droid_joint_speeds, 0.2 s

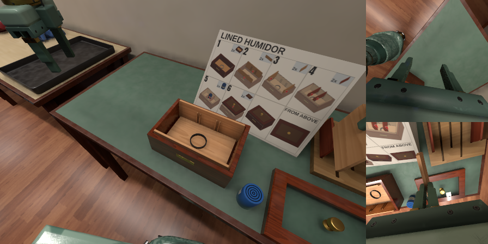R joints 119 69 -89 117 -123 130 22, 416 -331 231, 0 -1 -100, -34 -94 0, 6. L joints 120 63 -87 92 156 -141 7, 483 388 271, 0 0 -100, 99 17 0, 66. Torso joints 281. Base. Camera 165 13 471, 63 11 -77, 17 -99 0

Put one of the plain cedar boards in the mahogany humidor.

[-0.06, -0.50, 0.13, 0.30, 0.31, -0.22, 0.95, 1.00, 0.02, 0.00, -0.01, 0.00, 0.02, -0.01, 0.01, 0.40, -0.004, 0.000, 0.000, 0.00]
